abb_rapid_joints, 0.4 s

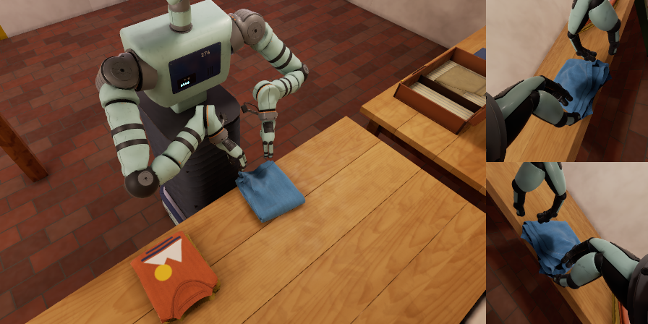R joints 63 32 -84 135 57 -126 138, 331 -13 848, 9 2 -100, 97 24 10, 24, tips 13 21 105, 18 58 105, 4 58 105. L joints 22 44 -43 142 45 -95 69, 346 106 848, 9 -5 -100, -87 49 -10, 24, tips 13 -21 104, 18 -58 105, 4 -57 105. Torso joints 233. Base. Camera 880 -405 1713, -49 38 -78, 61 79 0
T_ROB_R: MoveAbsJ [62.6,31.8,-83.8,135.3,57.1,-126.1,138.4], vmax, fine, tool0;
T_ROB_R: g_MoveTo 24.4;
T_ROB_R: Set_thumb [13.0,20.9,104.6];
T_ROB_R: Set_index [17.7,58.0,105.1];
T_ROB_R: Set_middle [3.8,57.8,104.9];
T_ROB_L: MoveAbsJ [21.7,43.9,-42.9,142.5,44.9,-95.3,68.9], vmax, fine, tool0;
T_ROB_L: g_MoveTo 24.3;
T_ROB_L: Set_thumb [12.8,-20.7,104.3];
T_ROB_L: Set_index [17.6,-57.9,105.3];
T_ROB_L: Set_middle [3.7,-57.4,105.3];
Set_torso [233.3];
Set_base [0.0,0.0,0.0];

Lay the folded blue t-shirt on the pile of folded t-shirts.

T_ROB_R: MoveAbsJ [68.1,35.6,-75.5,132.9,69.3,-120.0,130.8], vmax, fine, tool0;
T_ROB_R: Set_thumb [12.9,20.3,104.9];
T_ROB_R: Set_index [17.8,57.9,105.1];
T_ROB_R: Set_middle [3.9,57.7,104.9];
T_ROB_L: MoveAbsJ [33.4,41.8,-39.0,137.8,64.5,-107.8,74.6], vmax, fine, tool0;
T_ROB_L: Set_middle [3.6,-57.4,105.3];
Set_torso [232.4];
Set_base [-0.3,0.0,0.0];
